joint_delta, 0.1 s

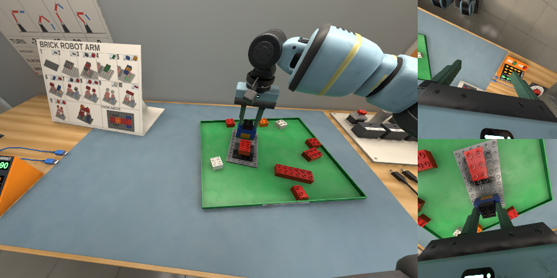R joints 136 31 -90 84 97 -95 73, 594 -172 79, 1 0 -100, 34 94 0, 37. L joints 49 136 20 110 -35 100 -151, 334 350 319, 0 0 -100, 0 100 0, 110. Torso joints 249. Base. Head -5 45. Camera 242 -7 368, 70 -6 -71, -9 -100 0

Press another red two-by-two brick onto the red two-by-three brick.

R515490511481510478484500 B500500500
